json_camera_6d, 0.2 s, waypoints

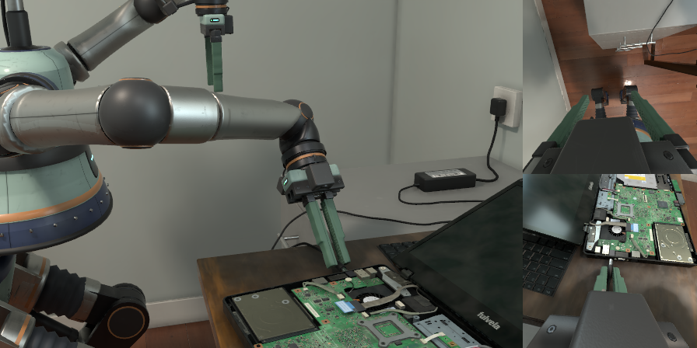R 108 120 819, 26 90 -36, -93 13 -34, 10. L -97 -190 1187, 2 95 31, 22 30 -93, 80. Camera 394, -2 -95 -31
{"right": {"position": [0.108, 0.120, 0.819], "rotation": [0.259, -0.423, -0.868, -0.930, 0.133, -0.342], "gripper": 0.010}, "left": {"position": [-0.097, -0.190, 1.187], "rotation": [0.974, -0.091, 0.206, 0.224, 0.299, -0.927], "gripper": 0.080}}

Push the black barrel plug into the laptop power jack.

{"right": {"position": [0.108, 0.122, 0.816], "rotation": [0.258, -0.424, -0.868, -0.930, 0.133, -0.341], "gripper": 0.000}, "left": {"position": [-0.097, -0.190, 1.187], "rotation": [0.974, -0.091, 0.206, 0.224, 0.299, -0.927], "gripper": 0.080}}
